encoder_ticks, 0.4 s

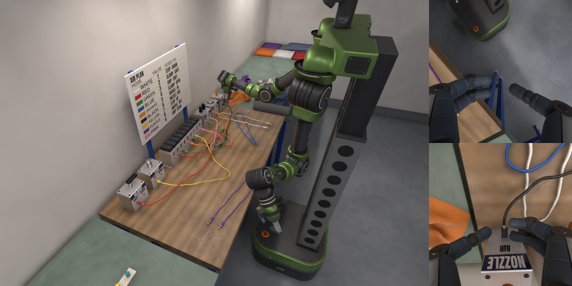R joints 13 37 63 -39 -88 -107, 667 -430 73, 0 -1 -100, -2 100 -1, 26, tips 0 -22 129, 12 21 130, -12 21 130. L joints 71 -11 132 -40 -107 -130, 107 505 100, -7 -11 -99, -77 64 -2, 26, tips 0 22 130, 12 -21 131, -12 -21 131. Torso joints 633. Base. Camera 56 1094 969, 34 -71 -62, -91 -41 -3
2198,2466,2763,1603,1046,834,26,0,-22,129,12,21,130,-12,21,130,2850,1926,3548,1587,829,569,26,0,22,130,12,-21,131,-12,-21,131,633,0,0,2048

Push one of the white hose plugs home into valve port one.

2261,2298,3058,1578,888,752,27,0,-22,129,12,21,131,-12,22,130,2736,1800,3646,1618,777,897,26,0,22,130,12,-21,131,-12,-22,131,633,0,0,2048
